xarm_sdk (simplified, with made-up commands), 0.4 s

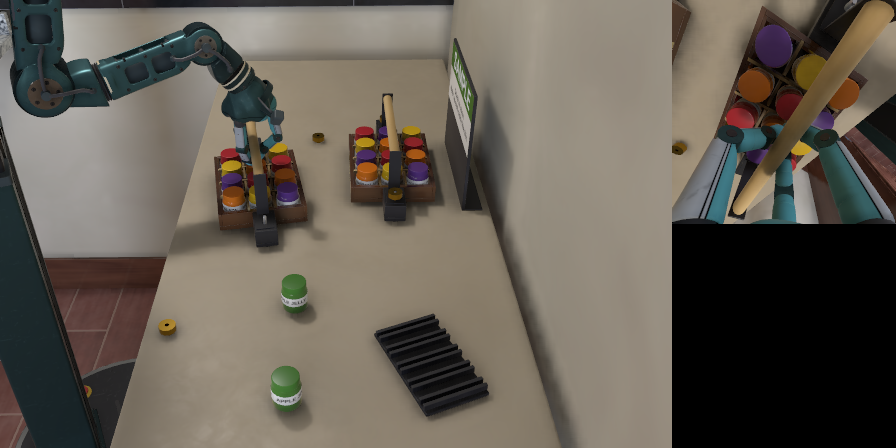R 347 -22 930, 0 0 -100, -96 27 0, 0, tips 0 -6 145, 5 3 151, -5 3 151. Base. Camera -4 -1166 1632, 34 74 -59, 91 -42 -1
arm.set_servo_cartesian([347.0, -22.2, 930.0, -179.9, -0.2, -105.7])
arm.set_gripper_position(0)
arm.move_thumb(0.0, -6.1, 145.3)
arm.move_index(4.7, 2.7, 151.4)
arm.move_middle(-5.1, 2.9, 151.0)
base.move(0.0, 0.0, 0.0)

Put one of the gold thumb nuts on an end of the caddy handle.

arm.set_servo_cartesian([343.7, -21.0, 929.1, -179.9, -0.2, -105.7])
arm.set_gripper_position(345)
arm.move_thumb(0.0, -36.4, 152.5)
arm.move_index(35.4, 20.1, 152.5)
arm.move_middle(-36.0, 20.4, 152.2)
base.move(-0.2, 0.0, 0.0)
